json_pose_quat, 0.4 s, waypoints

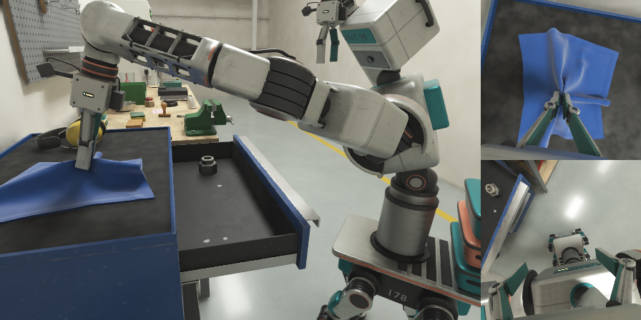R 359 44 1200, -6 0 -100, 0 -100 0, 144. L 653 750 1023, 23 20 -95, 65 -76 0, 8. Camera 80 1063 1248, 48 -80 -37, -85 -52 1
{"right": {"position": [0.359, 0.044, 1.200], "rotation": [0.000, -1.000, 0.000, 0.030], "gripper": 0.144}, "left": {"position": [0.653, 0.750, 1.023], "rotation": [0.055, -0.925, -0.345, -0.147], "gripper": 0.008}}

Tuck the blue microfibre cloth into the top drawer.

{"right": {"position": [0.360, 0.044, 1.199], "rotation": [0.000, -1.000, 0.000, 0.031]}, "left": {"position": [0.609, 0.707, 1.180], "rotation": [0.052, -0.947, -0.234, -0.215], "gripper": 0.005}}
